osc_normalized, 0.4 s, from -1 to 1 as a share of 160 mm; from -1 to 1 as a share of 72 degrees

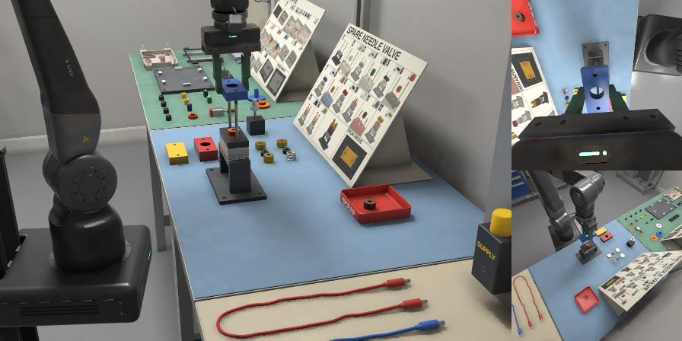R 364 100 223, 0 0 -100, -98 -20 0, 44. Base. Camera 363 -1150 598, 3 91 -41, 100 -4 -1

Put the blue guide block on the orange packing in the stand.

[0.000, -0.002, -0.060, 0.000, 0.000, 0.000, 0.32, 0.000, 0.000, 0.000]
